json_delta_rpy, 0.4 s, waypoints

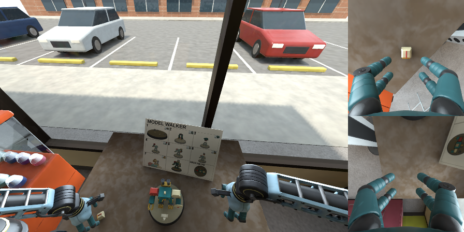R 314 -167 1012, 0 0 -100, 99 10 0, 44, tips 18 -30 131, 19 30 131, -19 30 131, -19 -30 131. L 192 394 896, -1 0 -100, -76 -66 0, 58, tips 19 37 131, 19 -37 131, -19 -36 131, -19 37 131. Base. Head 11 42. Camera 135 17 1599, 73 14 -67, 19 -98 0

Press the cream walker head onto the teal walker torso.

{"right": {"position": {"x": -0.2, "y": -0.2, "z": 0.0}, "thumb": {"thumb_x": 0.0, "thumb_y": 0.2, "thumb_z": 0.0}, "index": {"index_x": 0.0, "index_y": -0.1, "index_z": 0.0}, "middle": {"middle_x": 0.0, "middle_y": 0.4, "middle_z": 0.1}, "ring": {"ring_x": 0.0, "ring_y": 0.6, "ring_z": -0.3}}, "left": {"position": {"x": 2.0, "y": -3.5, "z": -28.5}, "rotation": {"roll": 0.1, "pitch": -0.4, "yaw": 0.0}, "grip": 0.41, "thumb": {"thumb_x": 0.0, "thumb_y": -3.3, "thumb_z": 0.0}, "index": {"index_x": 0.0, "index_y": 5.5, "index_z": 0.0}, "middle": {"middle_x": 0.0, "middle_y": 5.5, "middle_z": 0.0}, "ring": {"ring_x": 0.0, "ring_y": -5.5, "ring_z": 0.0}}, "head": {"pan": -0.1, "tilt": 0.0}}
